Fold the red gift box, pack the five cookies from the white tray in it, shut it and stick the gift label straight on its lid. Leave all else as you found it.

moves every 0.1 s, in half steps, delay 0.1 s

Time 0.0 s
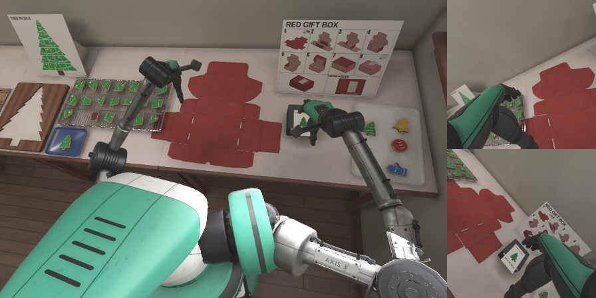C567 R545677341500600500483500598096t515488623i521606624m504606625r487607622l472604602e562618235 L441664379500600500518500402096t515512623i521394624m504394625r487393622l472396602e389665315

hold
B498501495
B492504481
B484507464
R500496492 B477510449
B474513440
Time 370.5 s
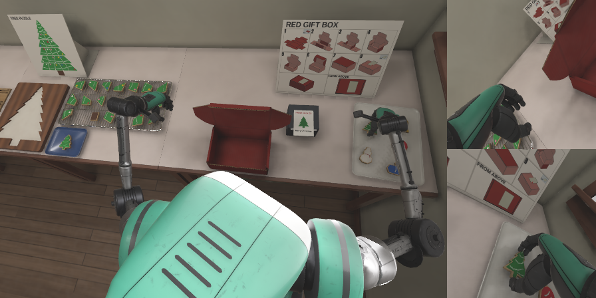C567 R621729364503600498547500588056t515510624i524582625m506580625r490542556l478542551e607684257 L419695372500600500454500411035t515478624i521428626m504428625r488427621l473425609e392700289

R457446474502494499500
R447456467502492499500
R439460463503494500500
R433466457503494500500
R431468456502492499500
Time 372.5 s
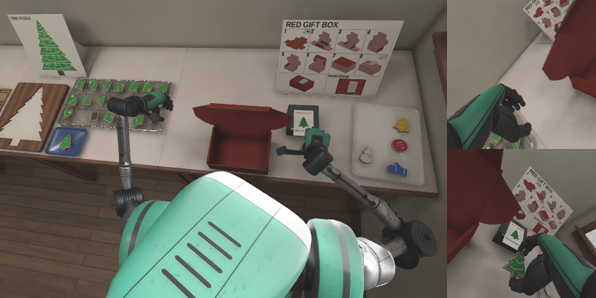C567 R547707335506599509524490596055t515510624i524582625m506580625r490542556l478542551e602692260 L419695371500600500454500411035t515478624i521428626m504428625r488427621l473425609e392700289

R423498489500494500500
R418498492500494500500
R414500497498494501500
R411502507497494502500t499509500r500501500
R413504516497494502500
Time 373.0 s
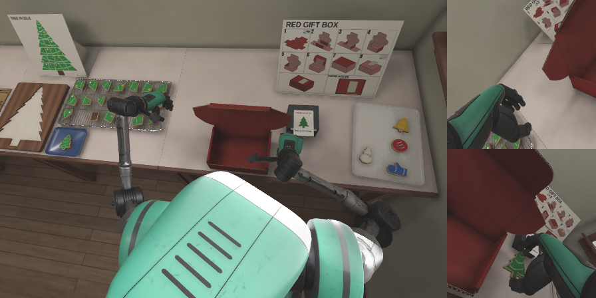C567 R525707333506599509519490598055t515510624i524582625m506580625r490542556l478542551e585701275 L419695371500600500454500411035t515478624i521428626m504428625r488427621l473425609e392700289

R416504521498494501500
R422504521498494501500e437502550
R434510520496496501500
R447520518494498502500
R463544514492498503500
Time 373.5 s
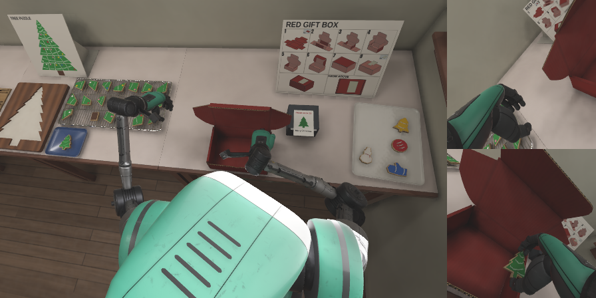C567 R504709338505600506515494599055t514511625i524582625m506580625r490543556l478542551e569703287 L419695371500600500454500411035t515478624i521428626m504428625r488427621l473425609e392700289

R476570507490498503500
R487582502
R496580498498500501500t501508499
R502564499e515510477
R502544499
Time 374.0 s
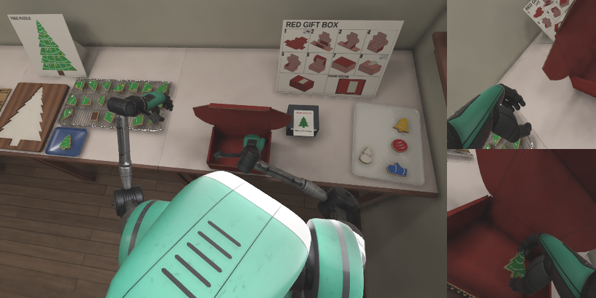C567 R500726339504600500514499599055t514511625i524582625m506580625r490543556l478542551e568707282 L419695371500600500454501411035t515478624i521428626m504428625r488427621l473425609e392700289

R500522500
hold
hold
hold
R501500502
R502504503498502501500
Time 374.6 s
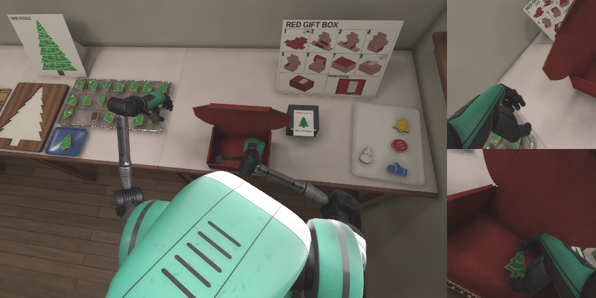C567 R500732339504600500514499599055t514511624i524582625m506580625r490543556l478542551e569707280 L419695371500600500454501411035t515478624i521428626m504428625r488427621l473425609e392700289

R502508506
R501506504
R500504503t502508500i498495500
R500504500
R500504500
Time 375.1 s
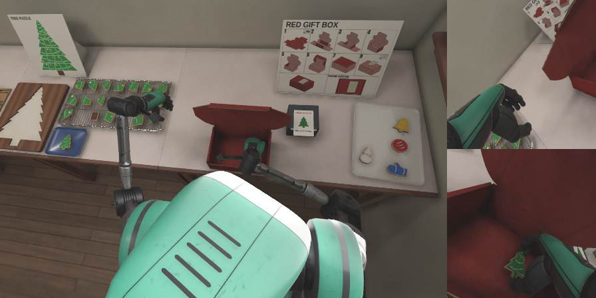C567 R500733341503600499515500599055t515510624i524581625m506580625r490543556l478542551e569708280 L419695371500600500454501411035t515478624i521428626m504428625r488427621l473425609e392700289

hold
R500502500
R500502500
R500504500
Rt499509500
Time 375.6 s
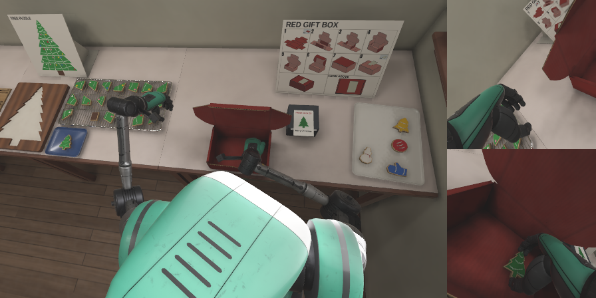C567 R500734341503600500515500599055t516510624i524581625m506579625r490543556l478542551e569708280 L419695371500600500454501411035t515478624i521428626m504428625r488427621l473425609e392700289

R500502500
R500500500
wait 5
Rt500505500i499497500m500498500
Rt500501500i500499500m500499500
Rt500499500i500501500m500501500
R500500500499500498500t500499500i500502500m500502500
Rt500498500i500503500m500503500
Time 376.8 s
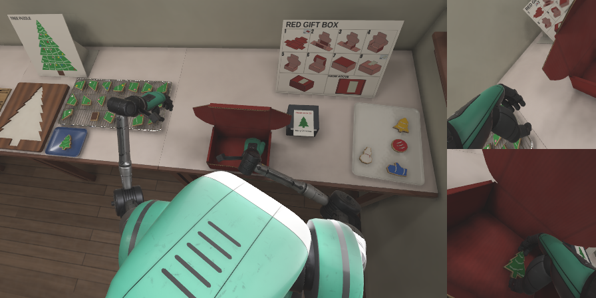C567 R500735341503600499515500599057t515509625i524582625m506580626r490543556l478542551e569708280 L419695371500600500454501411035t515478624i521428626m504428625r488427621l473425609e392700289

Rt500497500i500503500m500503500
Rt500493500i499508500m501510500r500499502l500499502
Rt500496500i499509500m501510500r500497503l500499503
Ri499508500m500506500r500498506l501497504
Ri500503500r500499504l501499505
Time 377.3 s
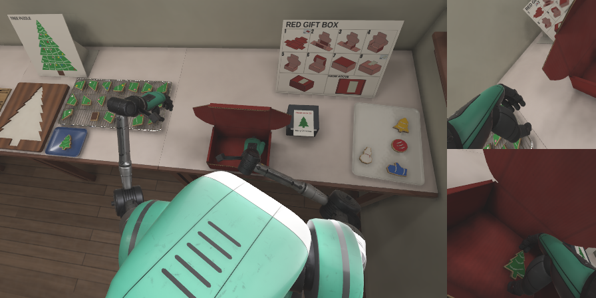C567 R500735341504600499515500599073t515504625i523591626m506591626r490540559l478541553e569708280 L419695371500600500454501411035t515478624i521428626m504428625r488427621l473425609e392700289

R500492500i500499500m500499500r500500503l500500503
R500478500i500497500r500500502l500500503
R500456500r500500502
R500430500502500499500r500500502
R503412498504500499500r500500502l500500501
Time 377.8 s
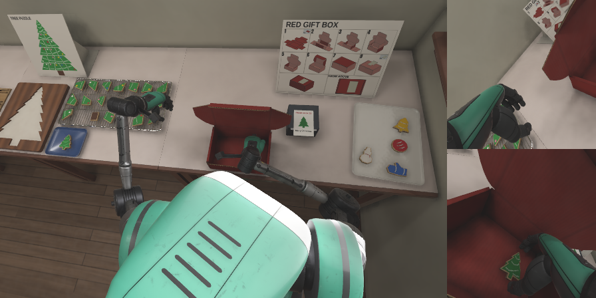C567 R500726341504600500515500599072t515504625i523590626m506591626r490540564l479539558e568706283 L419695371500600500454501411035t515478624i521428626m504428625r488427621l473425609e392700289

R514404492509500499500r500500502
R528416487510500497500e517478517
R548446485510500497500
R566474485506502498500
R580492482502504499500
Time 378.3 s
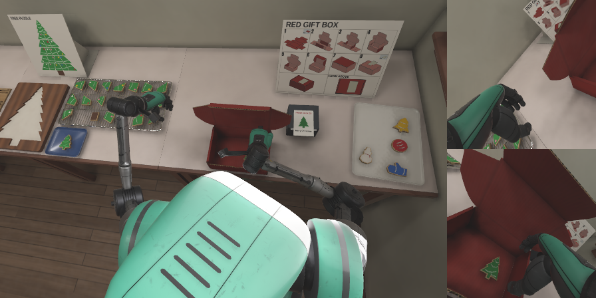C567 R507709338505600508515492598072t515504625i523590626m506591626r490540566l478539559e571702286 L419695371501600500454501411035t515478624i521428626m504428625r488427621l473425609e392700289

R592498481502504499500
R599498483502504499500e585480437
R600498488500506500500
R598500489500506500500
R596500490498506501500
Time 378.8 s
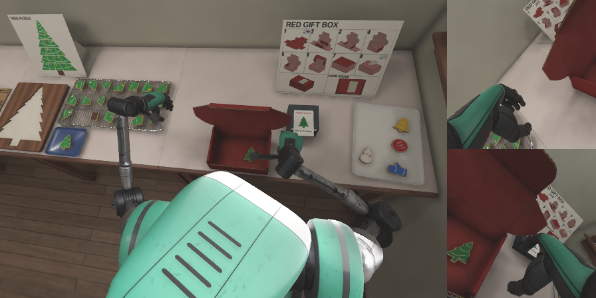C567 R532708334505599509520490598072t515504625i523590626m506591626r490540566l478539559e591699270 L419695371501600500454501411035t515478624i521428626m504428625r488427621l473425609e392700289

R596500493497508500500
R596502497496508501500e562436429
R595506496496508501500
R595510496496510501500
R597512495496510501500
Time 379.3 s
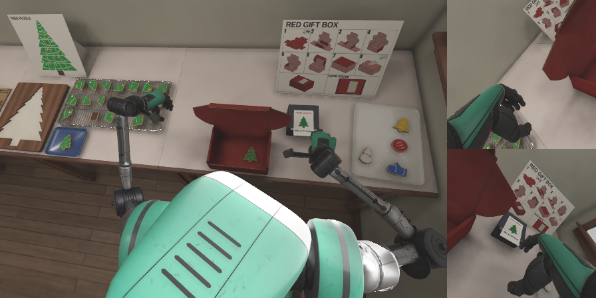C567 R560709333505600505527494596072t515504625i523590626m506591626r490540566l478539559e611680247 L419695371501600500454501411035t515478624i521428626m504428625r488427621l473425609e392700289

R589508498497508500500
R568504498498506501500
R548502502498504501500e511442477
R541502503
R548504502497504500500
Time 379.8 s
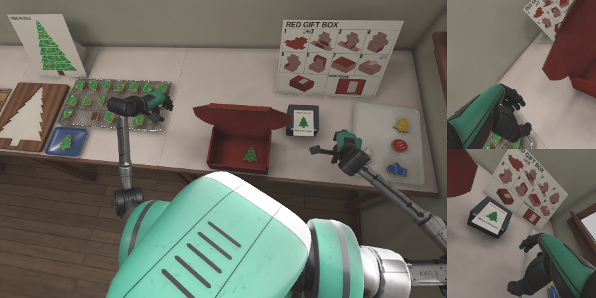C567 R577711333504600503531496595072t515504625i523590626m506591626r490540566l478539559e616663236 L419695371501600500454500411035t515478624i521428626m504428625r488427621l473425609e392700289

R567508504497506500500
R579514507497506500500
R586526507497506500500
R586534507498506501500e490520480
R585542508498506501500
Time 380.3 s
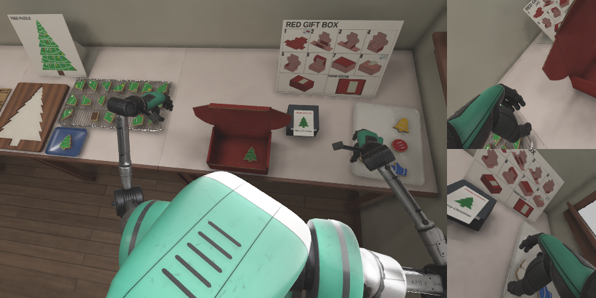C567 R596715334504600500536499593072t515504625i523590626m506591626r490540566l478539559e613672231 L419695371501600500454501411035t515478624i521428626m504428625r488427621l473425609e392700289

R579542510497506500500
R559534507
R540524504499502498500
hold
R504502499
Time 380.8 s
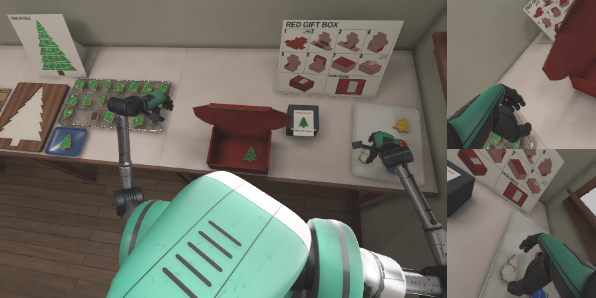C567 R612724336503600498539501592072t515504625i523590626m506591626r490540566l478539559e613673229 L419695371500600500454501411035t515478624i521428626m504428625r488427621l473425609e392700289

hold
hold
R500502500t500495500i500504500m500504500
R501508502500502500500
R501516502
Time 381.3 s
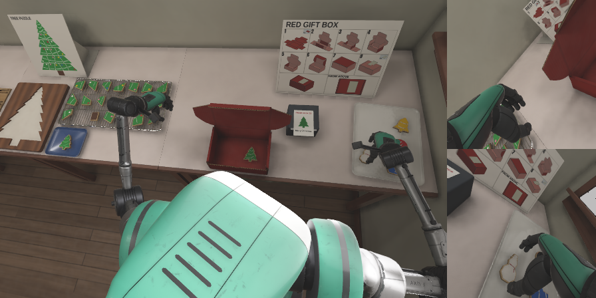C567 R612725336504600498540501592079t515500625i523593626m506593626r490540566l478539559e613673230 L419695371500600500454501411035t515478624i521428626m504428625r488427621l473425609e392700289

R502522503500502500500
R502524503
R503524500500502500500
R502524499
R500522500
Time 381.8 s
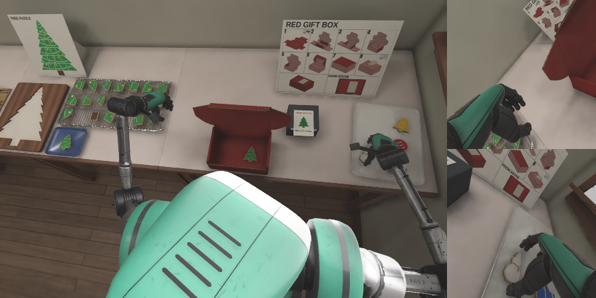C567 R613731336503600497541501591081t515498625i523594626m506594626r490540566l478539559e612674230 L419695371500600500454501411035t515478624i521428626m504428625r488427621l473425609e392700289

R498518501
R498514501
hold
R500502500
Rm500501500
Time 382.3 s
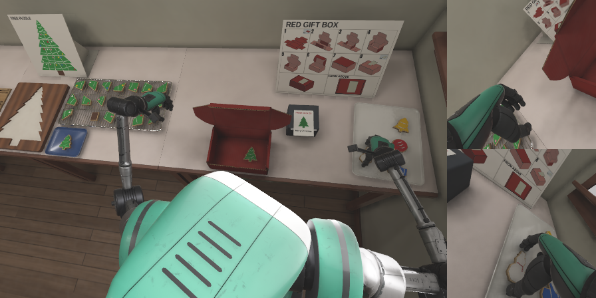C567 R612734336504600498541501591081t515498625i523594626m506594625r490540566l478539559e612675231 L419695371500600500454501411035t515478624i521428626m504428625r488427621l473425609e392700289

hold
Rt500501500i500498500m500498500
Rt500507500i500493500m500492500
Rt500510500i500489500m500488500
Rt500510500i500489500m500488500
Rt500502500i500501500m500499500
Rt500503500i500502500m500499499r500500499
Rt500508500i500501500m500497499r500500497l501500497
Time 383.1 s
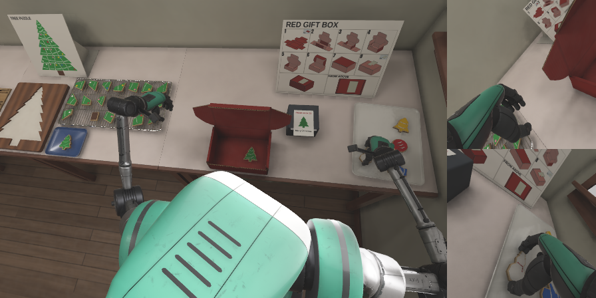C567 R612734336504600498541501591067t515504625i523586626m506587626r490540566l478539559e612675231 L419695371500600500454501411035t515478624i521428626m504428625r488427621l473425609e392700289

Ri500498500
Rt500508500i500496500m500494500r500500497
Rr500500497l501501498
R500500500500500500500i500496500m500493499l501501498
Rt499508500m500493499r500500497l500500498
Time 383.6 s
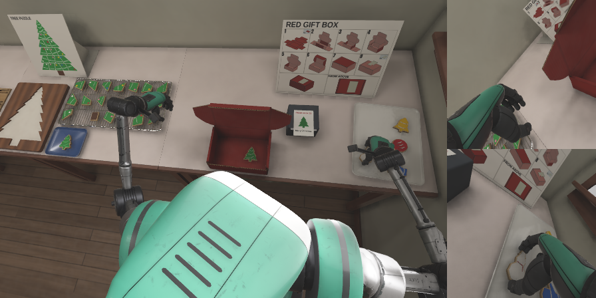C567 R612734336504600498541500591066t516506625i524586625m506587626r490540561l479540555e612675231 L419695371500600500454501411035t515478624i521428626m504428625r488427621l473425609e392700289

Rl500500498
Rr500501497l500500498
Re495512496
Rr500501498l500501498e487528495
Re484538494
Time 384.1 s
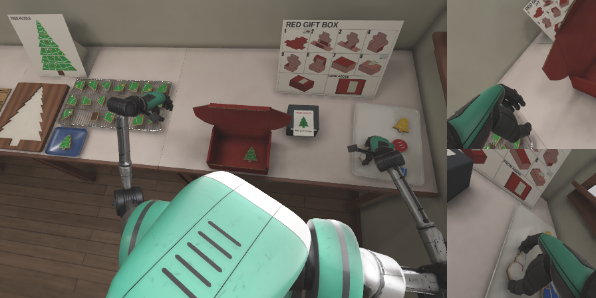C567 R612734336504600498541500591065t515506625i524585625m506586625r490541558l479540553e612676231 L419695371500600500454501411035t515478624i521428626m504428625r488427621l473425609e392700289

R502498499
R500492500t500509500r500501499l500501499e493514497
R500486500
R500480500
R494466499r499502499
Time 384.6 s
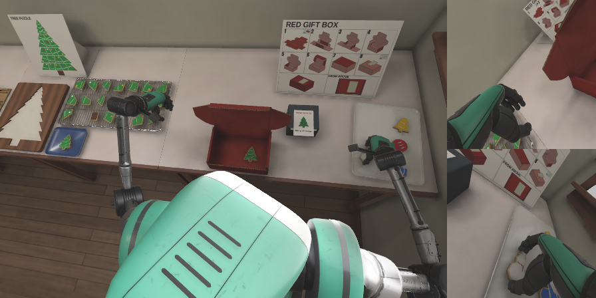C567 R612732336503600498541501591065t515506625i524585626m506586625r490542556l478542551e609681230 L419695372500600500454501411035t515478624i521428626m504428625r488427621l473425609e392700289

R485444503
R469436505500498500500
R455438505500494500500
R442444505500494500500e513474518
R431450503500494500500
